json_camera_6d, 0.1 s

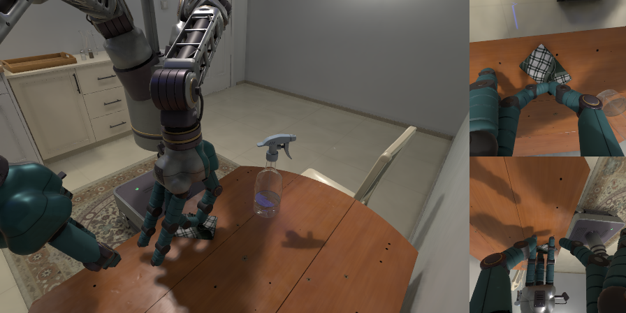R -273 176 523, 25 60 76, -81 -31 50, 55, tips 0 -43 232, 37 164 207, 0 41 235, -37 161 210. L -102 164 705, 4 84 53, 72 -40 57, 0, tips 0 15 229, 37 -135 229, 0 -7 229, -37 -139 227. Camera 1354, 2 -85 -53
{"right": {"position": [-0.273, 0.176, 0.523], "rotation": [-0.535, 0.739, -0.408, -0.808, -0.308, 0.503], "gripper": 0.055, "thumb": [0.000, -0.043, 0.232], "index": [0.037, 0.164, 0.207], "middle": [0.000, 0.041, 0.235], "ring": [-0.037, 0.161, 0.210]}, "left": {"position": [-0.102, 0.164, 0.705], "rotation": [-0.693, -0.359, 0.625, 0.720, -0.396, 0.570], "gripper": 0.000, "thumb": [0.000, 0.015, 0.229], "index": [0.037, -0.135, 0.229], "middle": [0.000, -0.007, 0.229], "ring": [-0.037, -0.139, 0.227]}}

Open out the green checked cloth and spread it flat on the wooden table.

{"right": {"position": [-0.273, 0.176, 0.523], "rotation": [-0.535, 0.740, -0.408, -0.808, -0.307, 0.503], "gripper": 0.055, "thumb": [0.000, -0.043, 0.232], "index": [0.037, 0.164, 0.207], "middle": [0.000, 0.041, 0.235], "ring": [-0.037, 0.165, 0.205]}, "left": {"position": [-0.093, 0.145, 0.700], "rotation": [-0.694, -0.366, 0.620, 0.719, -0.360, 0.594], "gripper": 0.000, "thumb": [0.000, 0.023, 0.230], "index": [0.037, -0.157, 0.213], "middle": [0.000, -0.016, 0.231], "ring": [-0.037, -0.157, 0.214]}}
